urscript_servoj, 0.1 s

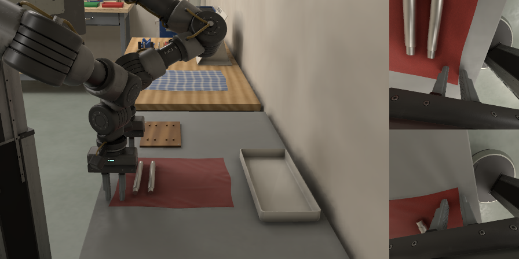R joints 73 -9 -122 90 -61 -17 64, 360 19 18, 0 0 -100, -82 -58 0, 23. L joints 63 21 -123 127 -69 -46 139, 240 186 17, 0 0 -100, -82 -58 0, 23. Torso joints 905. Base. Camera 998 -601 569, -51 77 -39, 83 56 2
servoj([1.2736, -0.1515, -2.1218, 1.5774, -1.0675, -0.2958, 1.1221]) # right
rq_move(201) # right
servoj([1.0950, 0.3739, -2.1524, 2.2082, -1.2010, -0.8000, 2.4310]) # left
rq_move(202) # left
set_torso([0.905])
set_base([0.000, 0.000, 0.0000])

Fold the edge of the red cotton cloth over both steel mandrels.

servoj([1.2670, -0.1541, -2.1258, 1.5551, -1.0589, -0.2912, 1.1048]) # right
servoj([1.0868, 0.3858, -2.1482, 2.1930, -1.1851, -0.8012, 2.3965]) # left
